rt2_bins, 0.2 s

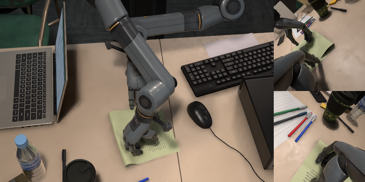R 688 -14 25, -7 37 -93, 32 -87 -37, 38, tips 17 19 124, 26 73 125, 6 74 124, -15 75 121. L 472 -51 25, -16 -1 -99, -98 -10 16, 96, tips 17 13 122, 29 -107 123, 6 -108 124, -18 -107 121. Camera 1333 -57 1202, -59 1 -81, 2 100 0

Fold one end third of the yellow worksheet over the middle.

0 128 128 128 128 128 128 130 128 128 128 128 129 128 128 129 128 128 128 128 128 128 128 128 128 128 21 128 128 128 128 128 128 128 129 128 128 128 128
